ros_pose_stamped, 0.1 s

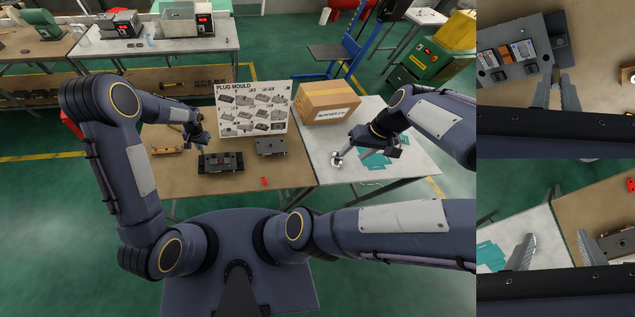R 290 -428 318, 0 0 -100, 27 96 0, 58. L 492 138 133, 1 1 -100, 33 95 1, 13. Base. Camera 39 -7 786, 50 -4 -86, -9 -100 0
right_pose: {position: {x: 0.2898, y: -0.4276, z: 0.3180}, orientation: {x: -0.136, y: -0.991, z: 0.000, w: 0.001}}
right_gripper: {position: 0.0578}
left_pose: {position: {x: 0.4918, y: 0.1378, z: 0.1327}, orientation: {x: 0.165, y: 0.986, z: 0.003, w: 0.002}}
left_gripper: {position: 0.0128}
base: {forward: 0.0000, left: 0.0000, turn_left: 0.000}

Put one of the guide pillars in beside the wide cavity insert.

right_pose: {position: {x: 0.2900, y: -0.4275, z: 0.3179}, orientation: {x: -0.136, y: -0.991, z: 0.000, w: 0.001}}
left_pose: {position: {x: 0.4842, y: 0.1197, z: 0.1121}, orientation: {x: 0.195, y: 0.981, z: -0.001, w: 0.002}}
left_gripper: {position: 0.0071}
